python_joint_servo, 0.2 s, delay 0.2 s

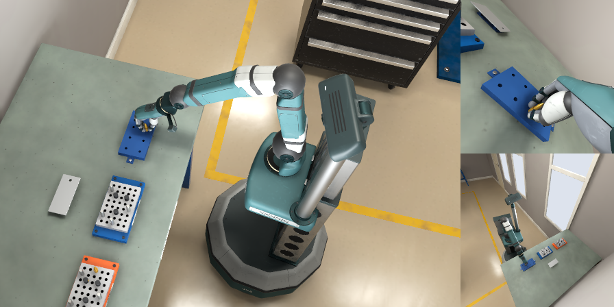R joints -8 6 122 15 0, 541 87 896, 0 0 -100, 99 15 0, 3, tips 15 38 124, 24 57 126, 6 56 125. Torso joints 476. Base. Camera 111 931 2451, 7 -48 -87, -94 -33 10
arm.servo_j([-0.148, 0.103, 2.132, 0.258, 0.000])
arm.gripper.move(0.003)
arm.move_thumb(0.015, 0.038, 0.124)
arm.move_index(0.024, 0.057, 0.126)
arm.move_middle(0.006, 0.056, 0.125)
torso.move(0.476)
base.move(0.000, 0.000, 0.000)

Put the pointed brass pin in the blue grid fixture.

arm.servo_j([-0.199, 0.067, 2.089, 0.337, 0.003])
arm.gripper.move(0.000)
arm.move_thumb(0.015, 0.045, 0.123)
arm.move_index(0.023, 0.053, 0.124)
arm.move_middle(0.006, 0.054, 0.124)
